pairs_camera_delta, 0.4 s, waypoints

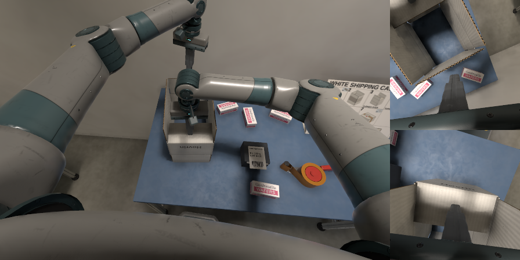R -20 5 721, 0 52 85, -100 3 -2, 0. L -26 -265 777, -7 57 82, -94 -31 13, 0. Base. Head 8 58. Camera 1626, 0 -53 -85

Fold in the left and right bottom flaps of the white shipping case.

R: position x=+0 y=+0 z=+0 rotation rx=+0.0 ry=+0.0 rz=+0.0 | L: position x=-4 y=+8 z=+17 rotation rx=+3.2 ry=-6.8 rz=-16.9
